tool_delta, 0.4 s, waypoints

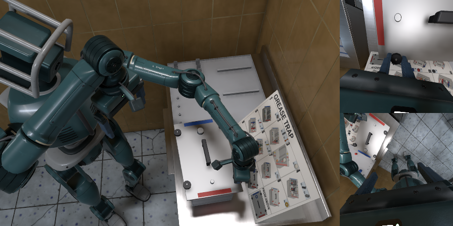R -152 581 392, 0 100 0, -59 0 -80, 110. L 170 978 381, 0 100 -1, 5 1 100, 27. Base. Camera 1144, -6 83 56, 100 7 0

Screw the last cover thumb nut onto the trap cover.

R500500500 L500501501500500584496 B500500500
